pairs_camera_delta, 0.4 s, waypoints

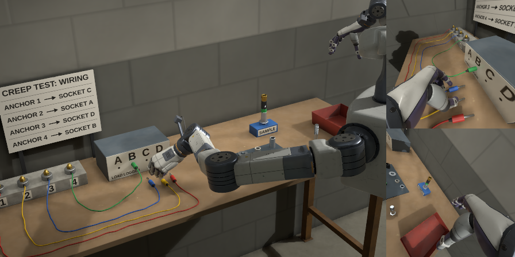R 603 -297 2022, 4 89 45, -79 -25 56, 96, tips 15 -12 123, 21 106 124, 4 106 125, -13 107 122, -28 104 102. L -127 154 1857, -21 58 79, 88 -25 41, 19, tips 15 -23 124, 15 -71 125, 6 -43 74, -10 -40 66, -21 -39 60. Base. Camera 1022, -4 -89 -45

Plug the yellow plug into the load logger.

R: position x=+0 y=+0 z=+0 rotation rx=+0.0 ry=+0.0 rz=+0.0 | L: position x=+29 y=+13 z=-8 rotation rx=-0.1 ry=+0.2 rz=-0.3 grip=-1 thumb thumb_x=+0 thumb_y=+0 thumb_z=+0 index index_x=+0 index_y=+0 index_z=+0 middle middle_x=+0 middle_y=+0 middle_z=+0 ring ring_x=+0 ring_y=+0 ring_z=+0 little little_x=+0 little_y=+0 little_z=+0 | base forward=+0 left=+0 turn_left=+0.0
